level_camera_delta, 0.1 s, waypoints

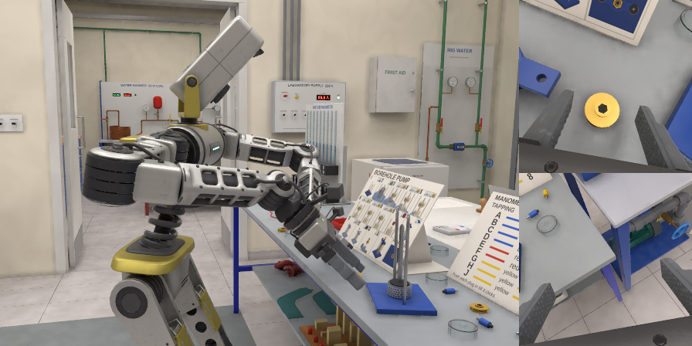R 177 289 819, 71 69 -9, -13 0 -99, 110. L 266 430 1273, 65 70 30, 42 0 -91, 65. Base. Camera 476, 0 13 99, 100 -1 0

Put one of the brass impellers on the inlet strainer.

R500500500501500501500 L511522505500500500500
